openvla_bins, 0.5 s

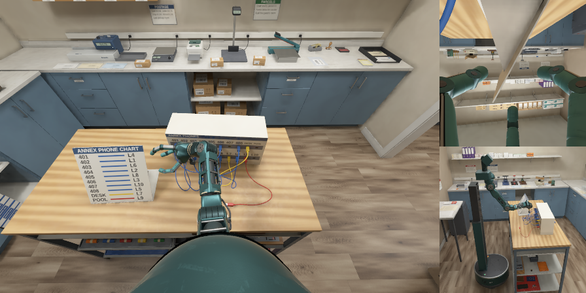R -268 56 767, -95 28 12, -2 35 -94, 80, tips 0 -49 152, 42 24 153, -42 24 153. Base. Head 0 50. Camera 828, 0 -64 -77

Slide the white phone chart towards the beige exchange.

120 131 131 129 122 132 139 128 128 128 128 128 128 128 128 128 128 128 128 128 128
